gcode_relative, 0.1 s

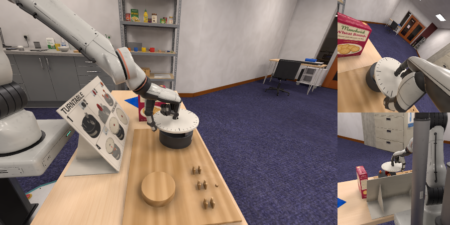R 624 -2 890, 13 4 -99, 86 49 14, 52, tips 21 18 176, 21 120 178, 9 64 89, -14 61 80, -31 59 72. Base. Camera 561 -543 1208, 13 89 -45, 99 -12 5

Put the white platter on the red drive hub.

G91 G1 X3.0 Y8.6 Z-0.3 A0.0 B0.0 C0.0 S37.5
M100 (thumb) 1.4 0.7 0.6
